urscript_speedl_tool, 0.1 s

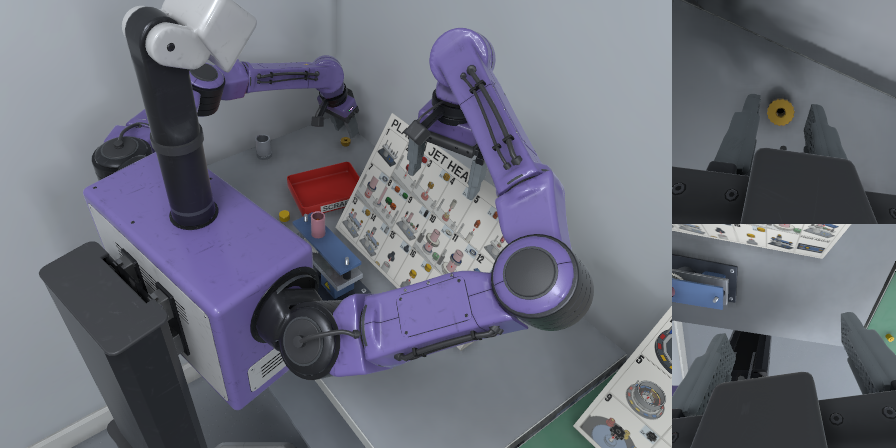R 173 630 756, 0 100 0, 83 0 -56, 94. L 27 959 1356, 24 93 26, 74 0 -67, 41. Base. Camera 1014, 0 70 72, 100 0 0

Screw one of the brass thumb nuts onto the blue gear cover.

speedl(in_tool([0.000, 0.000, 0.000, 0.00, 0.00, 0.00]), a=5) # right
rq_move(0) # right
speedl(in_tool([-0.032, 0.004, 0.074, 0.00, 0.00, 0.00]), a=5) # left
rq_move(145) # left
set_base([0.000, 0.000, 0.00])
